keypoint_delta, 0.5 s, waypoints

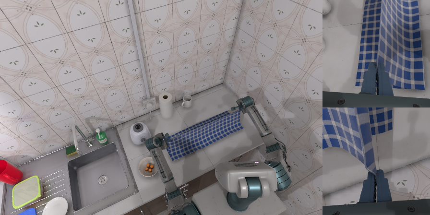R 538 1202 925, 14 89 43, -38 -35 86, 2. L -39 1202 668, 49 73 49, 38 32 -87, 2. Camera 2236, -6 77 63, 100 8 0

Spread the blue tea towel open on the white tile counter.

R487552564482510473478511482 L488543569477526470480534463
